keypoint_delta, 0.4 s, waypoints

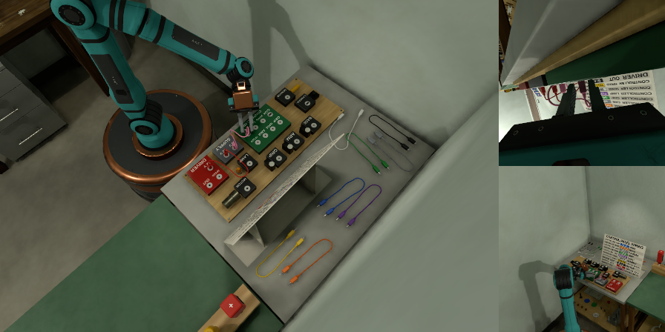R -78 979 615, 10 36 -93, 99 0 11, 24. Camera 1019, -6 90 43, 100 7 0

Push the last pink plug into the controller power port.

R499483514
